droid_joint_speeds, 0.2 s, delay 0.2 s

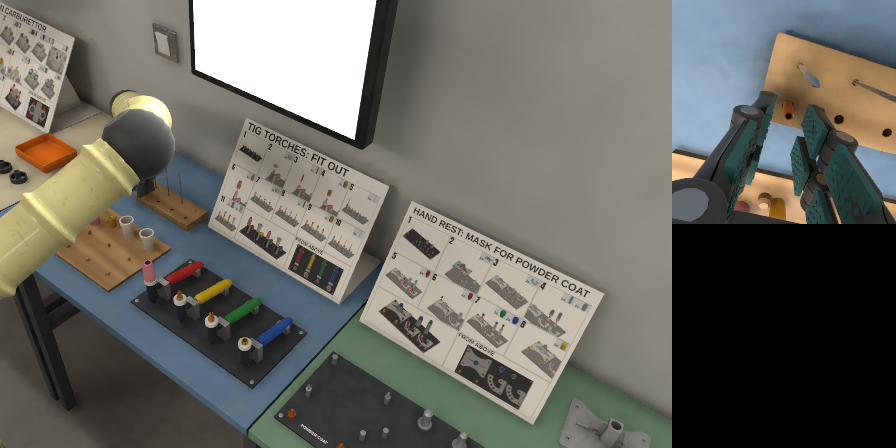R joints 117 13 54 88 -60 -66 59, 791 52 57, 0 0 -100, -1 -100 0, 25. Torso joints 556. Base. Camera 21 -1010 1026, 66 39 -64, 57 -81 10

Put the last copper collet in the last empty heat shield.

[0.00, 0.00, 0.00, 0.00, 0.00, 0.00, 0.00, 0.77, 0.000, 0.000, 0.000, 0.00]
